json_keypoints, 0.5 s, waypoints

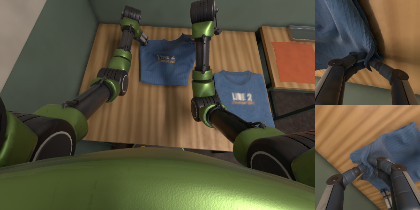R 657 -153 178, 14 0 -99, -85 51 -12, 0, tips 0 -7 142, 12 7 144, -12 9 144. L 761 140 30, 14 -39 -91, 44 85 -29, 0, tips 0 9 143, 12 -8 144, -12 -8 145. Base. Camera 90 4 739, 34 2 -94, 7 -100 0
{"right": {"points": [640.5, -152.8, 296.4, 665.8, -158.2, 178.8, 648.7, -148.1, 176.4], "thumb": [0.0, -7.2, 141.7], "index": [11.5, 7.5, 144.1], "middle": [-11.5, 8.7, 144.3]}, "left": {"points": [744.3, 186.9, 139.4, 765.4, 148.8, 27.1, 756.6, 131.8, 33.0], "thumb": [0.0, 8.7, 142.8], "index": [11.5, -8.0, 144.4], "middle": [-11.5, -8.2, 144.5]}, "base": [0.0, 0.0, 0.000]}

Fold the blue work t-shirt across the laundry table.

{"right": {"points": [640.2, -152.9, 296.6, 665.5, -158.4, 179.0, 648.5, -148.2, 176.6], "thumb": [0.0, 9.9, 132.4], "index": [11.5, -6.0, 137.9], "middle": [-11.5, -5.6, 138.0]}, "left": {"points": [734.7, 183.0, 170.0, 755.2, 154.0, 54.9, 744.1, 137.2, 59.0], "thumb": [0.0, -10.1, 132.1], "index": [11.5, 6.3, 137.2], "middle": [-11.5, 6.8, 137.7]}, "base": [-0.1, -0.1, 0.000]}
